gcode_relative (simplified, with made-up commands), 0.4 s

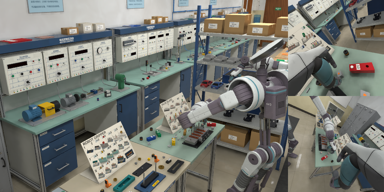R 597 -401 384, 0 0 -100, 17 99 0, 22, tips 24 29 133, 25 88 135, 9 54 92. L 637 -57 56, 0 0 -100, -99 15 0, 23, tips 21 -28 153, 22 -88 154, 8 -54 93. Base. Camera -1105 1653 1169, 81 -49 -34, -52 -86 0

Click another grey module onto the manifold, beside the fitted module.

T1 G91 G1 X0.0 Y0.0 Z0.0 A0.0 B0.0 C0.0 S21.9
T2 G91 G1 X2.0 Y1.1 Z-20.6 A0.1 B0.0 C-0.8 S23.3
